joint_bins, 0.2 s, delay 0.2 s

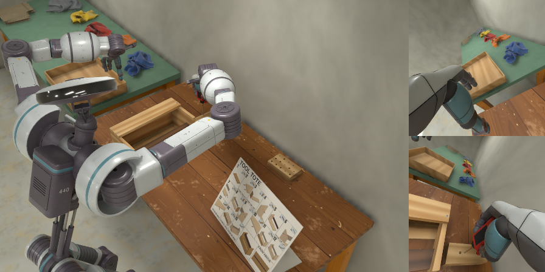R joints 115 12 -100 67 95 -42 -2, 883 167 238, 4 3 -100, 57 82 5, 30, tips -5 33 148, 29 77 153, 7 90 155. L joints 144 71 -124 102 63 -95 110, 680 591 309, 0 1 -100, -16 -99 -1, 103, tips 22 3 153, 30 -120 154, 6 -120 154. Torso joints 469. Base. Camera -428 -1016 1500, 57 50 -66, 65 -76 -1

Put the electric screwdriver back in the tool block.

128 128 128 128 128 128 128 34 128 128 128 128 128 128 128 128 128 128 128 128 128 128 128 128 220 128 128 128 128 128 128 128 128 128 128 128 128 128
